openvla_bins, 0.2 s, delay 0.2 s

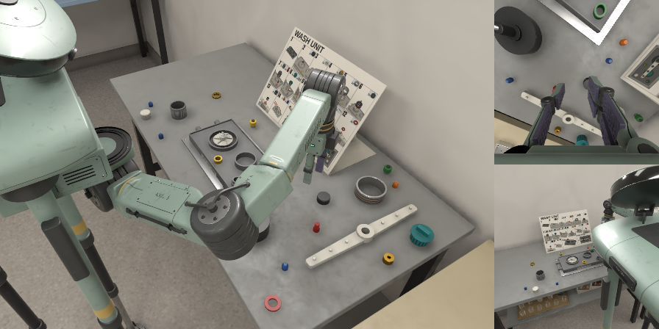R 163 16 979, 0 72 70, 46 -62 64, 41. Base. Camera 824, 0 -72 -69

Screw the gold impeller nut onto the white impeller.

155 147 109 128 139 138 87 128 128 128
